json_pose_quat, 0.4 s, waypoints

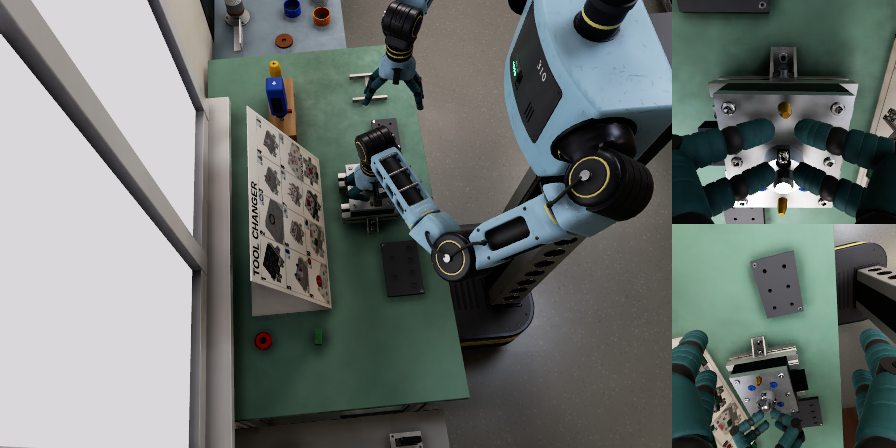R 301 -234 1030, 3 14 -99, -98 20 0, 112, tips 19 -66 131, 19 66 131, -19 66 131, -19 -66 131. L 375 -24 932, 0 1 -100, 100 1 0, 12, tips 19 14 109, 19 -14 109, -19 -14 109, -19 14 109. Base. Camera 482 577 2106, -1 -41 -91, -100 8 -2
{"right": {"position": [0.301, -0.234, 1.030], "rotation": [0.055, -0.631, 0.773, 0.043], "gripper": 0.112, "thumb": [0.019, -0.066, 0.131], "index": [0.019, 0.066, 0.131], "middle": [-0.019, 0.066, 0.131], "ring": [-0.019, -0.066, 0.131]}, "left": {"position": [0.375, -0.024, 0.932], "rotation": [0.001, -0.704, -0.710, -0.003], "gripper": 0.012, "thumb": [0.019, 0.014, 0.109], "index": [0.019, -0.014, 0.109], "middle": [-0.019, -0.014, 0.109], "ring": [-0.019, 0.014, 0.109]}, "base": [0.000, 0.000, 0.000]}

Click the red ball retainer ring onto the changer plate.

{"right": {"thumb": [0.019, -0.067, 0.131]}, "left": {"position": [0.379, 0.001, 0.977], "rotation": [0.002, -0.691, -0.723, 0.000], "thumb": [0.019, 0.013, 0.109]}}
